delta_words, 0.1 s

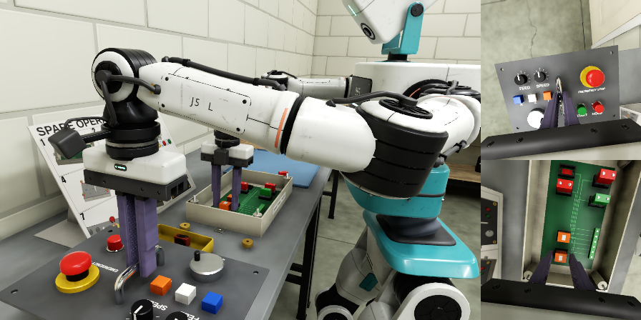R -27 368 787, 0 100 0, 93 0 -38, 42. L -131 279 389, 0 100 0, -92 0 38, 12. Base. Camera 407, 1 30 96, 100 -3 0

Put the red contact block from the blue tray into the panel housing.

R up 18 away 2 L right 1 up 3 close 12 B500500500
